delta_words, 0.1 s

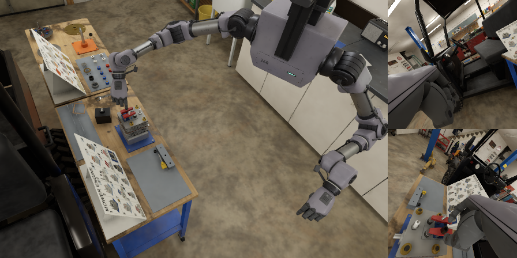R -261 1016 935, 0 100 0, 13 0 -99, 14, tips 15 26 124, 22 67 125, 5 44 74, -11 40 66, -27 38 60. L 502 977 381, -30 94 -18, 62 34 71, 0, tips 21 -44 80, 20 -47 125, 5 -44 74, -11 -40 66, -27 -37 60. Base. Camera 1256, 7 78 62, 100 -9 0

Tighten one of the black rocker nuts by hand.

R down 2 tipaway 0 close 2t500503500i499498500m500500500r500500500l500500500 Lt500499500i500500500m500500500r500500500l500500500 B500500500
